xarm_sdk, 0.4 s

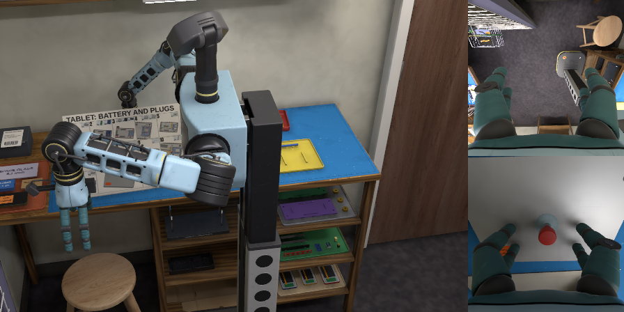R 290 -604 879, 0 0 -100, -100 -1 0, 89, tips 19 -53 131, 19 53 131, -19 53 132, -19 -53 131. L 387 408 1341, 0 0 -100, 0 -100 0, 112, tips 19 66 131, 19 -66 131, -19 -66 131, -19 66 131. Base. Camera 207 1409 2227, -13 -80 -59, -99 16 1
right.set_servo_cartesian([289.6, -603.9, 879.4, 179.9, -0.1, -89.7])
right.set_gripper_position(681)
right.move_thumb(18.7, -52.7, 131.1)
right.move_index(18.6, 53.0, 131.2)
right.move_middle(-18.6, 53.2, 131.6)
right.move_ring(-18.6, -53.3, 131.1)
left.set_servo_cartesian([387.3, 408.2, 1340.9, 180.0, 0.1, 0.0])
left.set_gripper_position(850)
left.move_thumb(18.6, 66.1, 131.1)
left.move_index(18.6, -66.1, 131.0)
left.move_middle(-18.6, -66.1, 131.0)
left.move_ring(-18.6, 66.1, 131.0)
base.move(0.0, 0.0, 0.0)

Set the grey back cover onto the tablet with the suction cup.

right.set_servo_cartesian([289.6, -603.9, 875.0, 179.9, -0.1, -89.7])
right.set_gripper_position(686)
right.move_thumb(18.7, -53.0, 131.1)
right.move_index(18.6, 53.4, 131.1)
right.move_ring(-18.6, -53.2, 131.2)
left.set_servo_cartesian([387.5, 408.2, 1340.8, 180.0, 0.1, 0.0])
base.move(0.1, -0.2, 0.0)
